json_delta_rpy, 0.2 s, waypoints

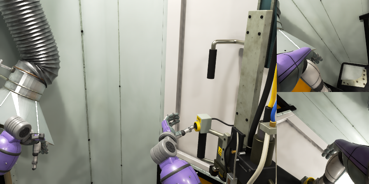R 482 -408 1629, 57 -81 15, 82 57 0, 70, tips 15 4 124, 21 89 126, 4 90 125, -12 89 122. L 447 193 1478, 0 0 -100, -100 0 0, 96, tips 15 12 123, 21 -106 124, 4 -106 125, -13 -107 122. Camera -456 -235 2060, 95 2 -30, 2 -100 0

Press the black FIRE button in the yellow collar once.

{"right": {"position": {"x": 2.6, "y": -11.7, "z": -2.9}, "rotation": {"roll": 0.5, "pitch": -0.2, "yaw": 0.0}, "thumb": {"thumb_x": 0.1, "thumb_y": 0.3, "thumb_z": -0.1}, "index": {"index_x": 0.0, "index_y": 0.2, "index_z": 0.0}, "middle": {"middle_x": 0.1, "middle_y": 0.8, "middle_z": 0.0}, "ring": {"ring_x": -0.1, "ring_y": -0.4, "ring_z": 0.0}}, "left": {"position": {"x": -0.2, "y": 0.1, "z": 0.1}}}
